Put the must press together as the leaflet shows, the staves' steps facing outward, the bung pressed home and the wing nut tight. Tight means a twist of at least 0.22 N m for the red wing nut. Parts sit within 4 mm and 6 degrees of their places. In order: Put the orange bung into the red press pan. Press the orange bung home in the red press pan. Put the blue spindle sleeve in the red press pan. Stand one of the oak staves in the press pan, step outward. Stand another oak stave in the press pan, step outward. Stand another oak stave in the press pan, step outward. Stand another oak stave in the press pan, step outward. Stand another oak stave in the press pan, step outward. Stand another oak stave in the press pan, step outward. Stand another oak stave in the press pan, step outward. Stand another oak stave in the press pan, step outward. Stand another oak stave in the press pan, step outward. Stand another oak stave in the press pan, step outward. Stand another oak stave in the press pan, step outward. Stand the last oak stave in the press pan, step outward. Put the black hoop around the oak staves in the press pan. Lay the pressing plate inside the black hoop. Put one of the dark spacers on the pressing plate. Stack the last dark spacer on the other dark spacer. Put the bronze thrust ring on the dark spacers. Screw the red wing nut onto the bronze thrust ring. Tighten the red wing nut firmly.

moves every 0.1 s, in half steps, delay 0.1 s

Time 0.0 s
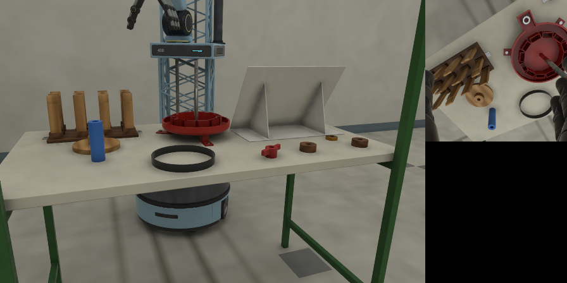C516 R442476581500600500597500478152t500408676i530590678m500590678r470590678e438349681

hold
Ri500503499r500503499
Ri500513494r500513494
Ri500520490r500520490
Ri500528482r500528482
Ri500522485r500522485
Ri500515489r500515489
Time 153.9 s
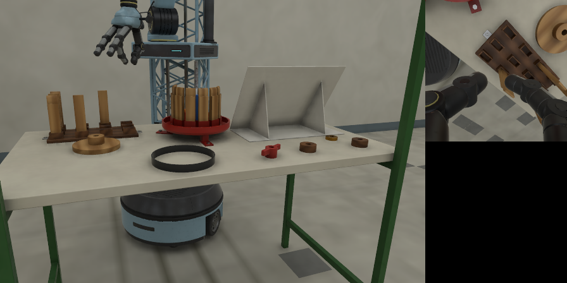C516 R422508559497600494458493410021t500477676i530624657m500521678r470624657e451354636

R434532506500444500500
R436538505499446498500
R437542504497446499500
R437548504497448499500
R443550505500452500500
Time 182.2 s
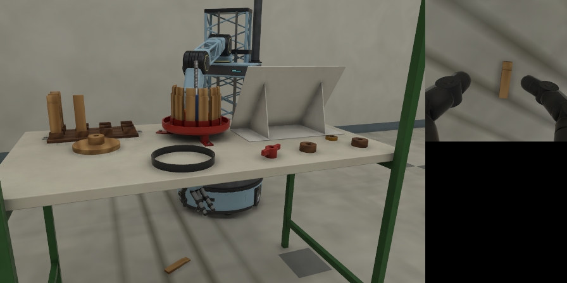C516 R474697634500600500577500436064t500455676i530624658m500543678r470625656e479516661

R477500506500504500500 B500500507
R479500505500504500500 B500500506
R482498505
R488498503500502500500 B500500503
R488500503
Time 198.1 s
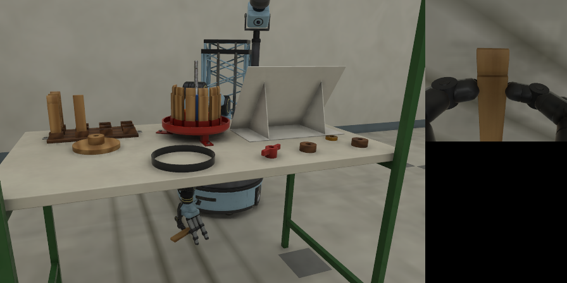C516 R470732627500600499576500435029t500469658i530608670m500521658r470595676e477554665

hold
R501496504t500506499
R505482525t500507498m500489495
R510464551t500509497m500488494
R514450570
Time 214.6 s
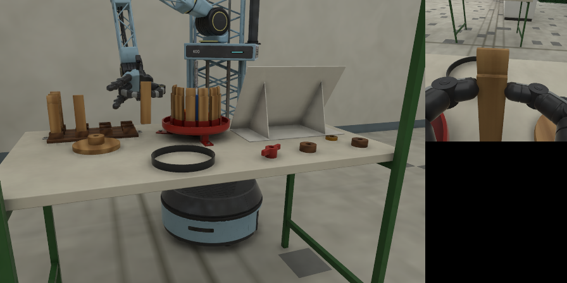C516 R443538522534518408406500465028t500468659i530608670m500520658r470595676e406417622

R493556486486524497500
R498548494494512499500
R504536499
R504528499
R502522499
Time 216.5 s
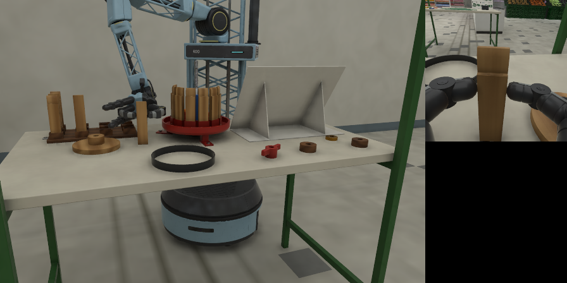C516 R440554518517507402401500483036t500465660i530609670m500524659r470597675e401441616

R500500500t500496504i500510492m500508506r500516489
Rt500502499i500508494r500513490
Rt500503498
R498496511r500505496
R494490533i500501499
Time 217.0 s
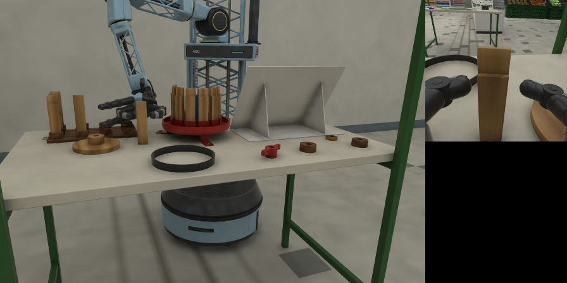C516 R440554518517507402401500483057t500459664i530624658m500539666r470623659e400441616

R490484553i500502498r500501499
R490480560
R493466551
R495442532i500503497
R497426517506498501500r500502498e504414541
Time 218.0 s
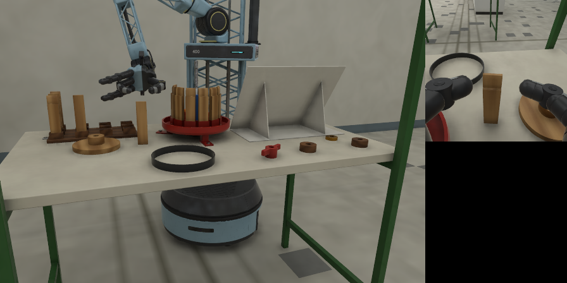C516 R438534531516527405401500484056t500460664i530622659m500539666r470623659e401409635

R501476497549498508500e589384507
R503476498552498508500
R501476497552500508500e600402495
R502478496547500509500e588424491
R504480495543500510500e564448498
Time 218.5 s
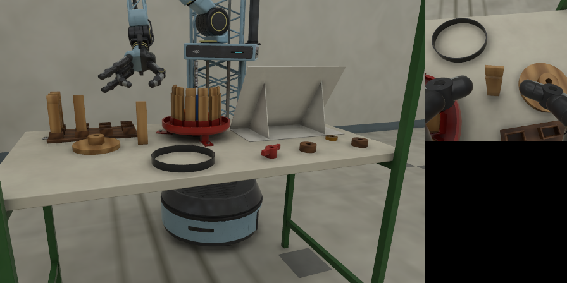C516 R438529532514563424402501483056t500460664i530622659m500539666r470623659e421383638

R499484496540498509500e521476513
R498484497539500507500
R496484493539500507500
R498484494539500507500
R498484494538498506500
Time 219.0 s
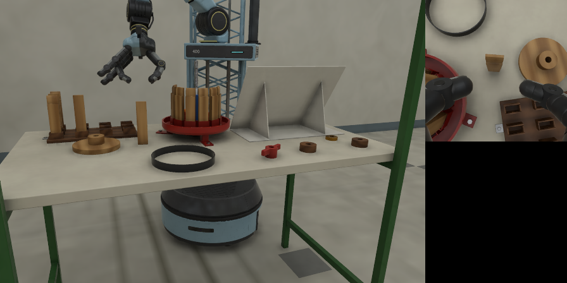C516 R438525531509586449401500483056t500460664i530622659m500539666r470623659e424378641

R503484493541498506500e488526475
R503484493546498507500
R504484492549498508500
R504486492546500507500
R503488493536500507500
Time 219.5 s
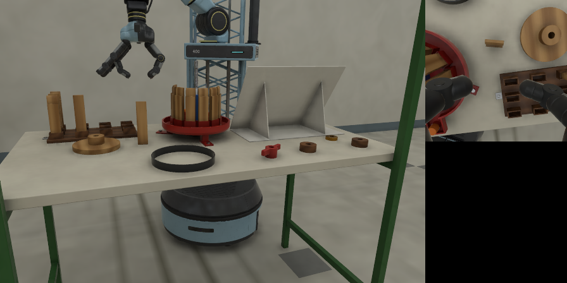C516 R438521531503599483402500483056t500460664i530622659m500539666r470623659e421385635

R502494496522498504500
hold
hold
hold
hold
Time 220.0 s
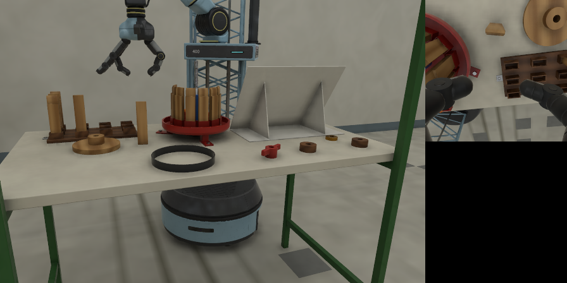C516 R438519531500600500402500482056t500460664i530622659m500539666r470623659e423388627

hold
Rt500499501m500500501
Rt500491506m500508506
Rt500474513m500525512
Rt500462513m500541512
Rt500460507m500540506
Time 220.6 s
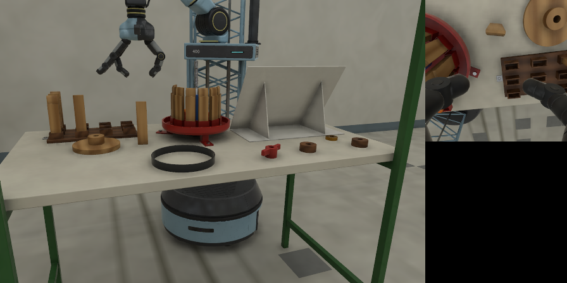C516 R438519530500600500402500482074t500451670i530622659m500548672r470623659e423388627

Rm500523501
Rm500513499
Rt500492498
hold
R500492500
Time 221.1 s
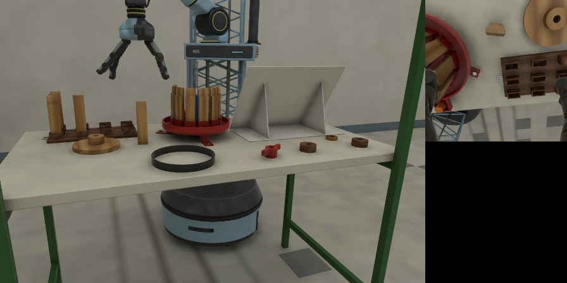C516 R438519530500600500402500482152t500411677i530622659m500590678r470623659e423388627

R500464500
R500428500
R500392500
R500380500e527450540
R500396500
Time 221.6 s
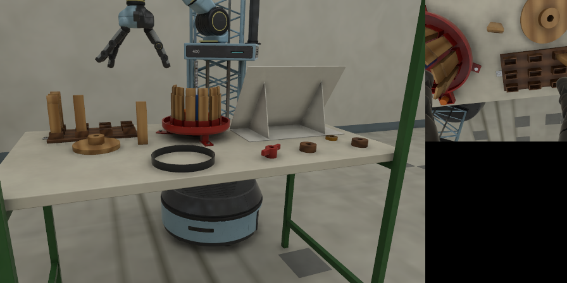C516 R438507530500600500402500482152t500407676i530622659m500591678r470623659e425383632

R502424499
R500462500
hold
hold
hold
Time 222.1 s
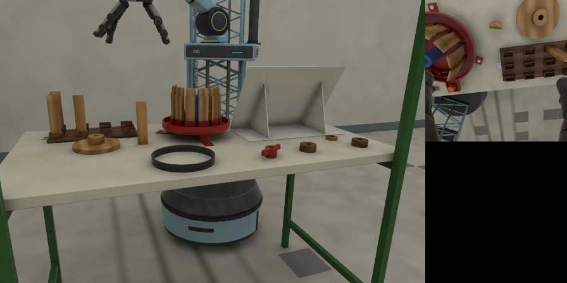C516 R438491530500600500402500482152t500407676i530622659m500591678r470623659e429377637

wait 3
R499500498498500501500
R498502497498498504500
R497504495497496507500
R497506495498494508500
R496506493497494509500
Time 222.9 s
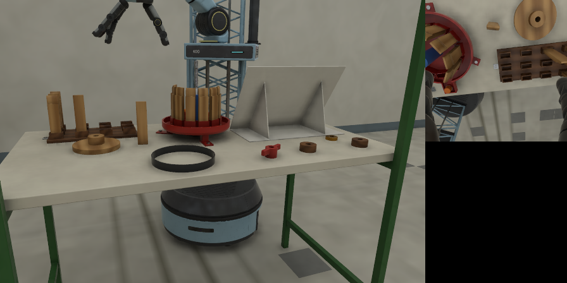C516 R438491530497600499402497481152t500407676i530622659m500591678r470623659e429376637

R496506491495492511500
R495506489493490514500
R494506487494488516500
R496506483492486517500
R496504481491484518500
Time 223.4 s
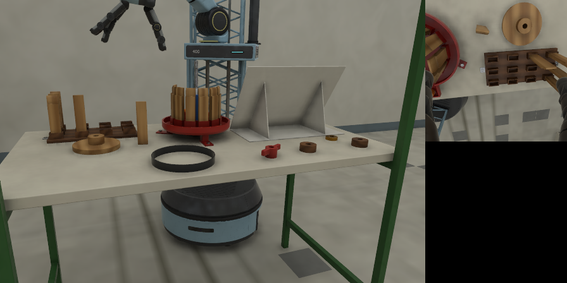C516 R436493527486599494405485473152t500407676i530622659m500591678r470623659e433375635

R498504479491482518500
R500502478489480520500e517492493
R504502473489480520500
R506500474489478522500
R511498470489474522500
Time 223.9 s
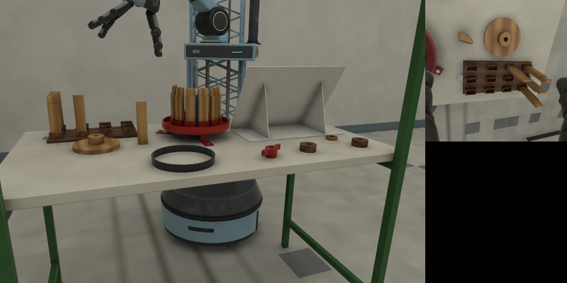C516 R435494521472595483414468460152t500407676i530622659m500591678r470623659e437373633

R517496469489470522500
R522494468487468521500
R529494468487468521500
R536494468487466521500
R544494468487462521500
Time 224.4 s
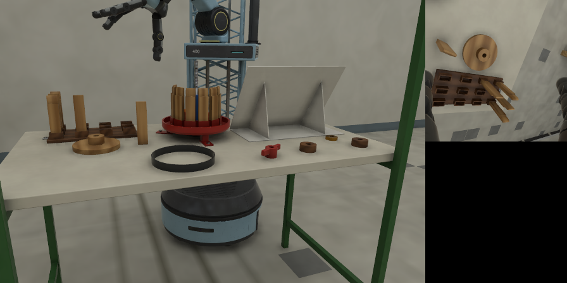C516 R441492512463586465435449444152t500407676i530622659m500591678r470623659e444370631

R550492471488460518500e535484498
R558494475490458517500e538484499
R566496477491456516500e538484499
R573498482491454516500e535486498
R580500486493454514500e533486499
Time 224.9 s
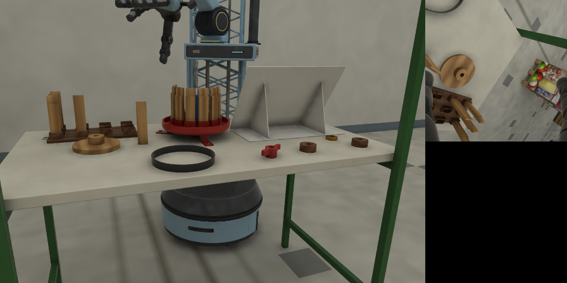C516 R455491505467576445468436431152t500407676i530622659m500591678r470623659e453366630

R581504491493454512500e533488499
R583506490496454508500e532488500
R576508487496458501500e528492498
R563504479496462493500e522496493
R544504472497470485500e515500490
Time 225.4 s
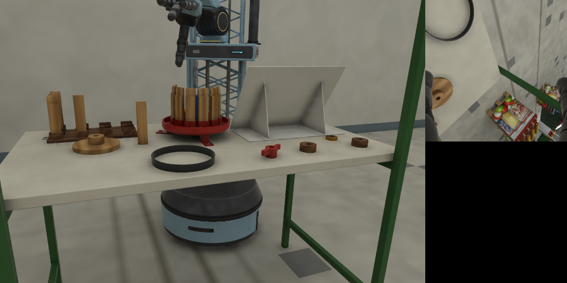C516 R475492501485571431500431428152t500407676i530622659m500591678r470623659e461363630

R527502469501476480500e508504487
R514504471504482478500e503508486
R507504478507482478500e500508486
R503506486509484482500e500508486
R498508494513484484500e501508487
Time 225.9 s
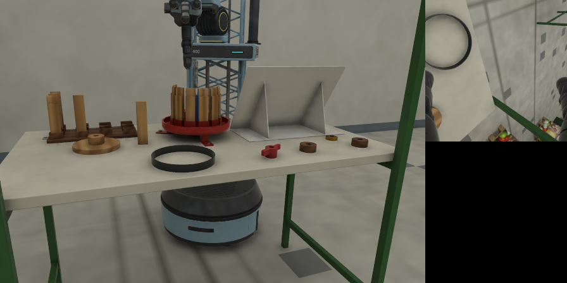C516 R482493495510574433504433426152t500407676i530622659m500591678r470623659e465364627

R494510502514486485500e501508487
R490512510518486488500e504508488
R484510516520488491500e504506488
R479512522523490494500e505506487
R472510524524490496500e508506487
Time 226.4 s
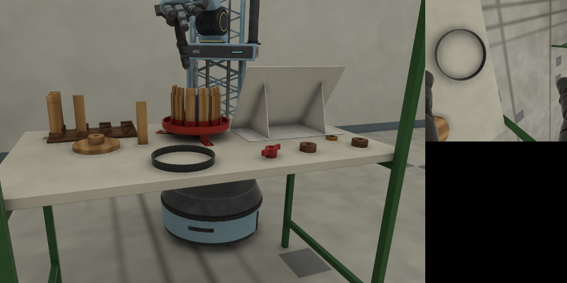C516 R480496497524581447507444418152t500407676i530622659m500591678r470623659e466366623

R465508524524490500500e510508486
R458504524525492505500e511506488
R454500524524494508500e511504488
R448496526524494510500e513504487
R445494525523496513500e514506488
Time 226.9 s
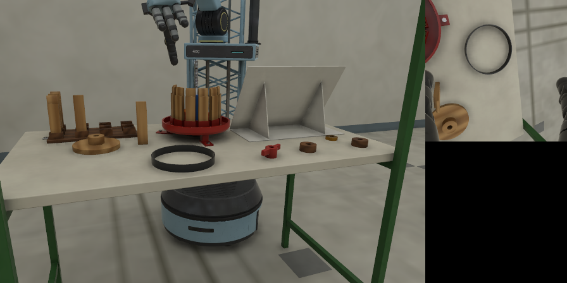C516 R470498504525591466514462409152t500407676i530622659m500591678r470623659e467367620

R445494525523498513500e512506489
R444492524522500514500e511506488
R444488524520500515500e511504488
R447488522520500515500e510504490
R450486522517502515500
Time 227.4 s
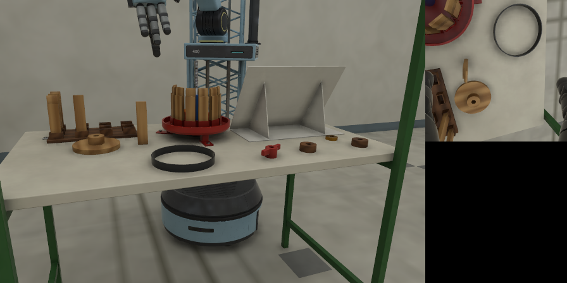C516 R456496511515598484518481403152t500407676i530622659m500591678r470623659e470368618

R455486519516502513500
R459486518513502513500
R462486516512502511500
R470488513510502510500
R475488510508502509500
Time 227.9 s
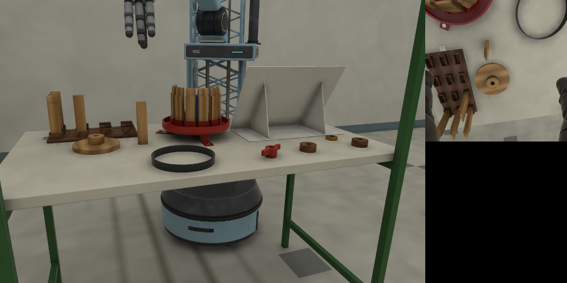C516 R445492516505600496518495402152t500407676i530622659m500591678r470623659e472369616

R481492508507502507500
R485494506
R492498503502502503500
R497498502
hold
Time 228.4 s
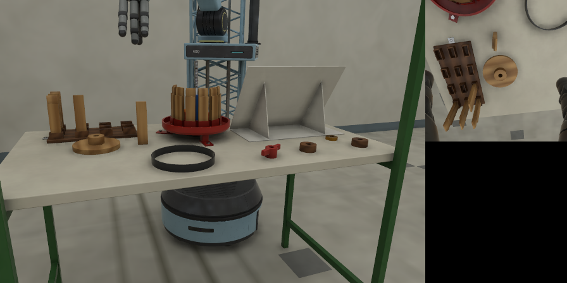C516 R441491518500600500516500401152t500407676i530622659m500591678r470623659e473369615

hold
R501528502t500501500i500502498m500499500r500502498
R503560501497498499500t500505500m500495500
R501596502494498499500t500508500m500492500
R498614501492500498500t500510500i500503497m500490500
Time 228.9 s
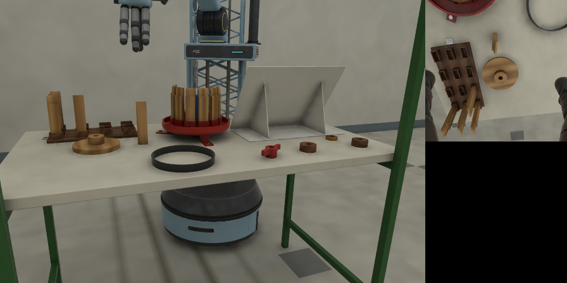C516 R441498518500600499517499401152t500410676i530621660m500587679r470622659e473371614

R499622503492500498500t500510499m500490499
R499618503t500510499m500490499
R501594502494500499500t500508499m500490499
R501566502t500507500m500490500
R500532500t500506500m500490500
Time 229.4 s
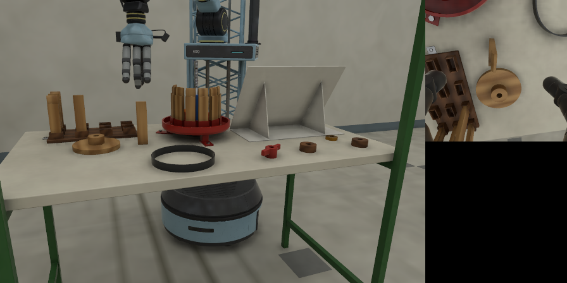C516 R441526518501600494517494402123t500424676i530621660m500571678r470622660e467380605

R500512500t500507500m500489500
Rt500508500m500489500
Rt500508500m500488500
Rt500508500m500488500
Rt500508500m500488500
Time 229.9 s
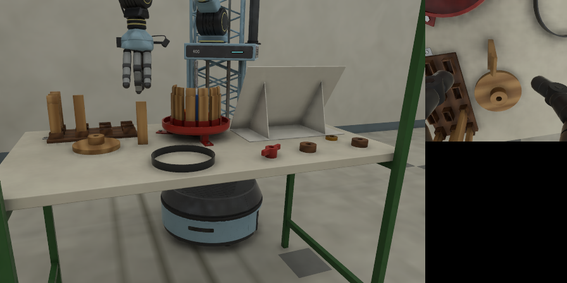C516 R441528518501600494517493402097t500434676i530621660m500555678r470622660e466382604

Rt500509500m500488500
Rt500509500m500488500
Rt500510500m500488500
Rt500509500m500488500
Rt500510500m500488500
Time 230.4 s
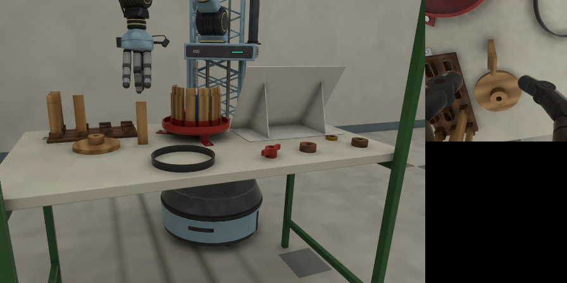C516 R441528518501600494517493402068t500446676i530621660m500537678r470622660e466382604

Rt500510500m500494500
Rt500511500m500495500
Rt500512500m500496500
Rt500512500
Rt500512500m500498500
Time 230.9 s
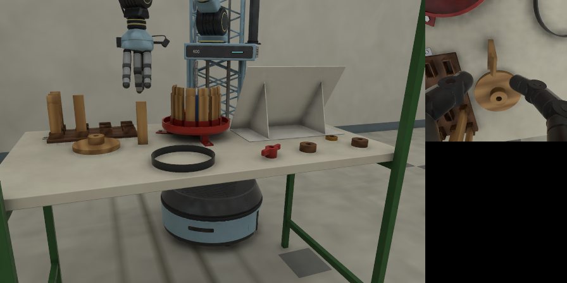C516 R441528518501600494517493402043t500460676i530621660m500527678r470622660e466382604

Rt500501499m500497499
Rt500504499i500502498m500492498r500501499
R500506500t500502500i500504496m500501500r500503497
R501526502t500504500i500504496m500502501
R501548502t500504500
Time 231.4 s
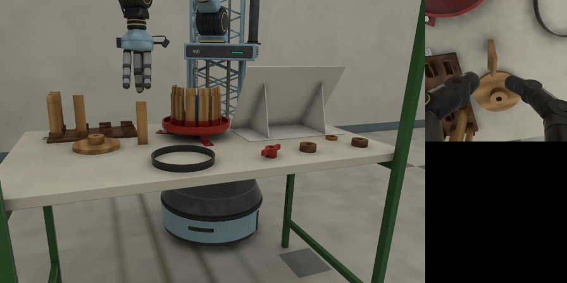C516 R441529518501600494517493402031t500468676i530620661m500523677r470621660e466382604

R503556501t500501500i500504496m500498500r500503497
R501550502t500504499i500501499m500490498r500500499
R501542502t500502500i500505496m500497500r500503497
R500536500t500506500m500496500
R500522500t500508501m500498501
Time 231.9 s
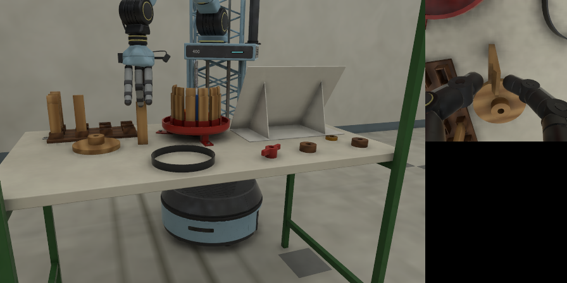C516 R441541518501600494517494402024t500472675i530620661m500519677r470619662e465388599

Rt500501500m500498500
Rt500505498i500499500m500490497r500502498
Rt500502500i500502498m500498500r500505496
Rt500504501m500497501
R500500500m500499502
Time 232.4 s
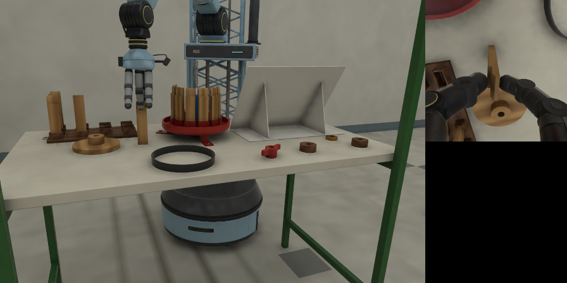C516 R441543518501600494517493402012t500478675i530620661m500514677r470620661e464390597

Rt500504501
Rt500505500
Rt500502499m500498499
Rt500505498i500501499m500492497r500500499
R500496500t500508497i500498502m500485494r500497503
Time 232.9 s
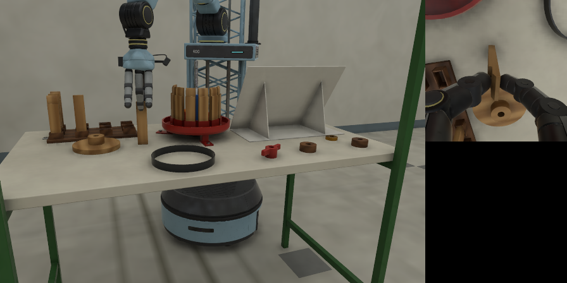C516 R441543518501600494517493402007t500482676i530622660m500512678r470623659e464390597

R500492500t500512495i500494505m500482492r500493506
R500482500i500492506r500492506
R500472500i500491506r500491506
R500454500i500494504r500493505
R500448500i500498501r500492505
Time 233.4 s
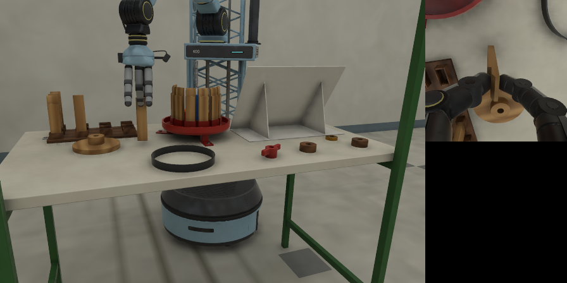C516 R441539518501600493517493402003t500483675i530608670m500510677r470611668e465388599

R500464500r500492505
R500486500
Ri500504497r500494503
hold
Rr500496502
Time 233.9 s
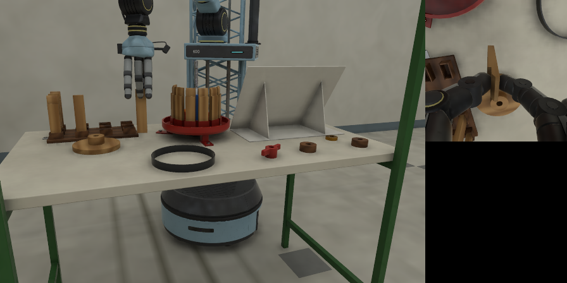C516 R441533518501600493517493402003t500483675i530603674m500510677r470602673e466384602

R496484512500496500500t500513495m500481491r500496502
R488458532500492500500m500480491r500496502
R479424555500486500500m500480490
R472400572500482500500r500497501
R473390581500480500500
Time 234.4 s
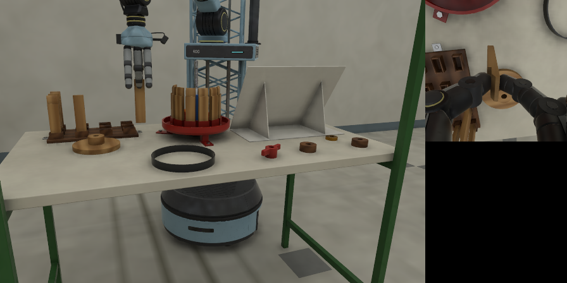C516 R439523526501600493523493403003t500483675i530602674m500510677r470597676e465378608

R478386588502478499500
R487386591502474499500
R498388593502470499500
R521396595502466499500
R550408594502460499500
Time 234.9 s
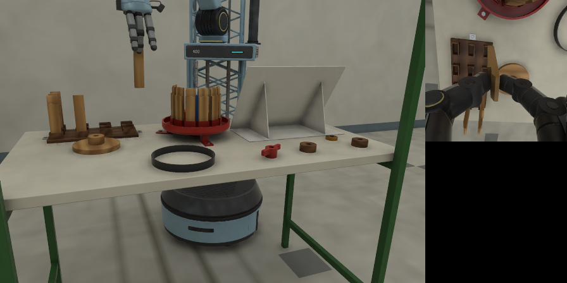C516 R435495548503600493544493411003t500483675i530602674m500510677r470595676e467358635

R584436581504458499500
R613470563504458499500
R625514541504462499500
R619550526502470499500
R592580515502478499500
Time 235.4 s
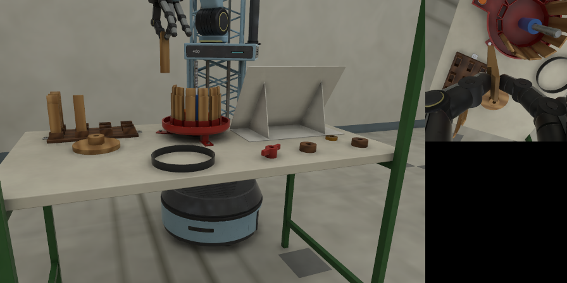C516 R459487565504600495572494431003t500483675i530602674m500510677r470595676e479347656

R561596507502486499500
R529604504
R511606502
R504598502499498498500
R501582502
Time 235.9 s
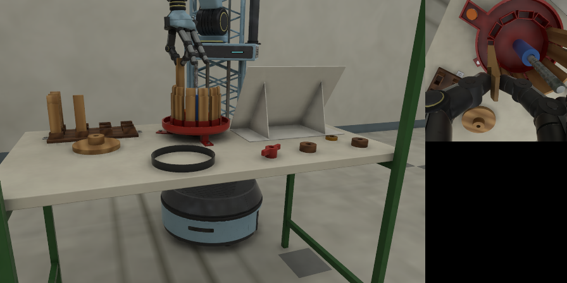C516 R470512566505600497577494437003t500483675i530602674m500510677r470595676e477353643

R501552502
R500522500
hold
hold
hold
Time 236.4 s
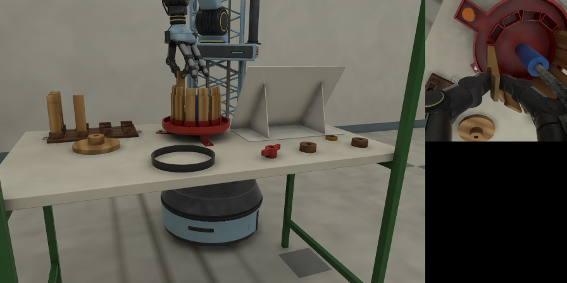C516 R470521566505600496578494437003t500483675i530602674m500510677r470595676e473357634

R500500500
R499506498500502500500
R499512498
R499518498501502502500
R499522498
R500528500
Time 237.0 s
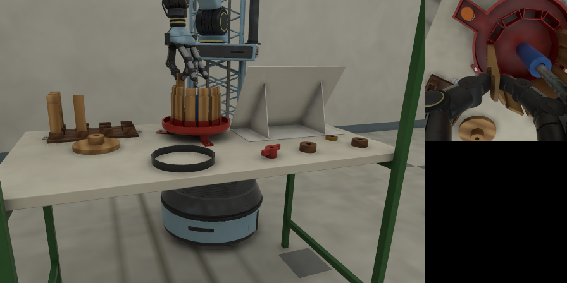C516 R470524566505600497577494436003t500483675i530602674m500510677r470595676e473358632

R500534500
R500536500
R501532502
R500524500
R500514500
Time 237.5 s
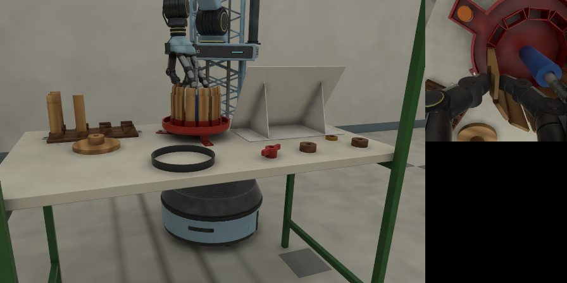C516 R470532566504600497577495436003t500483675i530602674m500510677r470595676e471363626

R500508500
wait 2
R499504503t500507498i500503498m500490496
Rt500499500i500501500m500499500
R501502502m500501500
Rt500499500
R500498500t500499500
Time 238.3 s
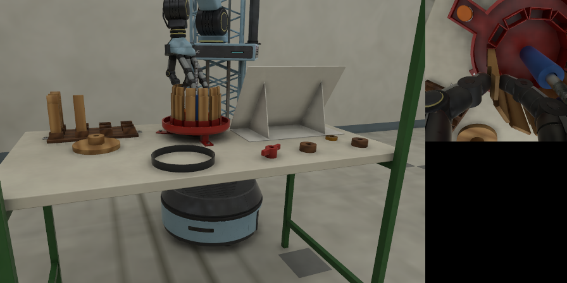C516 R470533566504600497577495436006t500482676i530601674m500511678r470595676e471363625

R498496501t500499500m500501500r500502499
R500494500t500495500i500505497m500506500r500507497
R500488500t500492500i500513491m500510500r500516491
R500464500t500494500i500515489m500508500r500519489
R497434499t500498500i500510493r500516490
